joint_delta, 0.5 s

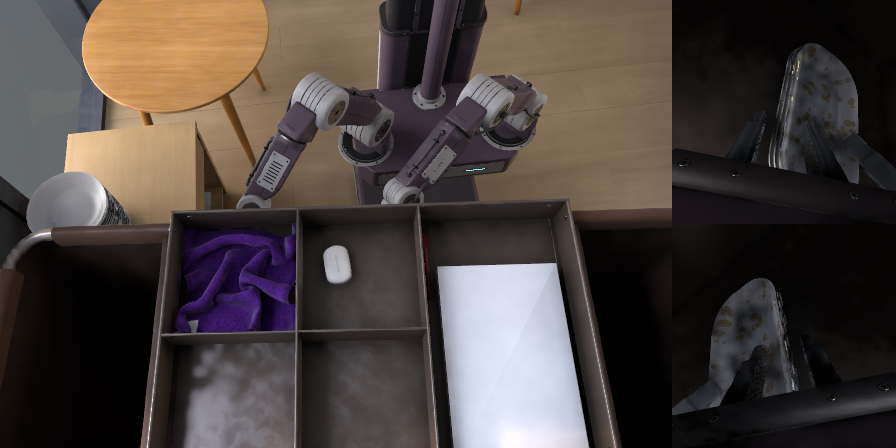R joints 45 25 100 66 51 -73, 518 -388 751, 74 26 -62, -5 -90 -44, 42. L joints -50 36 77 -36 24 85, 512 -250 751, 64 -38 -67, -5 -89 46, 42. Torso joints 320. Camera 847 -299 1984, -40 1 -92, 10 99 -4

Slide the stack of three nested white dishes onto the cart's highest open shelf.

R639375634457597430500 L399340714330528738500
